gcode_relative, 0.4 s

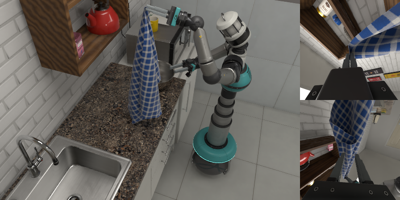R 335 271 1237, 54 82 19, -83 55 -1, 32. L 432 431 1672, 94 22 26, 14 47 -87, 2. Camera 8 1523 2241, 25 -67 -70, -93 -36 0

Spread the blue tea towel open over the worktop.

T1 G91 G1 X-0.6 Y2.7 Z1.6 A1.6 B-0.7 C2.6 S32.0
T2 G91 G1 X2.0 Y-3.9 Z1.7 A14.3 B3.1 C2.1 S0.0
